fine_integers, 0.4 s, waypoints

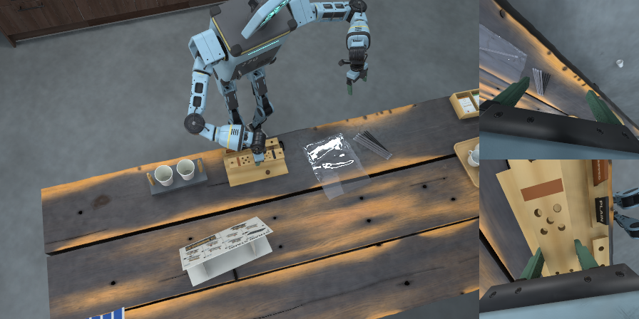R 488 -228 847, -1 0 -100, -96 29 1, 56. L 445 404 997, 33 9 -94, -26 96 -1, 110. Base. Camera 1168 -718 2741, -35 20 -92, 50 87 0
48762,-22815,84728,18593,-25179,-44,5567,44527,40434,99677,-3749,27694,576,11000,0,0,0

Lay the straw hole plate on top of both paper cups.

46980,-32135,95188,18843,-24969,-87,4625,44509,40427,99661,-3751,27697,580,11000,-8,-16,-1
